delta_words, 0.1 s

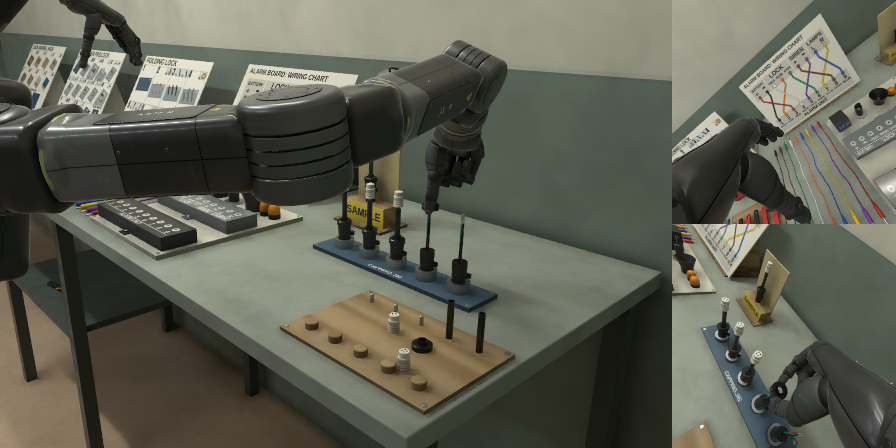R 143 265 882, -18 98 2, 27 3 96, 11, tips 15 28 124, 16 63 125, 6 45 63, -10 42 56, -22 42 51. L -467 93 1321, 0 100 0, -74 0 -68, 96, tips 15 12 123, 21 -106 124, 4 -106 125, -13 -107 122, -28 -104 102. Base. Camera 1197, 0 32 95, 100 0 0

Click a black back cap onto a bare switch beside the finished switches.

R down 14 close 11t501512497i501490497r500500500l500500500 L right 0 B500500500
